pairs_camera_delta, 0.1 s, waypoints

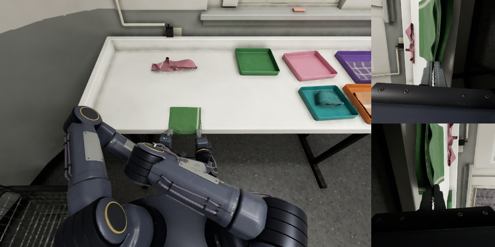R 61 43 857, -10 -67 74, -3 -74 -67, 3. L -73 42 857, 15 -61 78, -5 78 62, 3. Base. Head 0 56. Camera 749, 0 -56 -83

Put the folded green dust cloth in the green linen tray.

R: position x=+1 y=+3 z=-1 rotation rx=+0.2 ry=-0.1 rz=+0.0 grip=-2 | L: position x=-1 y=+3 z=-1 rotation rx=-0.7 ry=-0.2 rz=+0.3 grip=-2 | base forward=+0 left=+0 turn_left=+0.0 | head pan=-0.9 tilt=-0.4
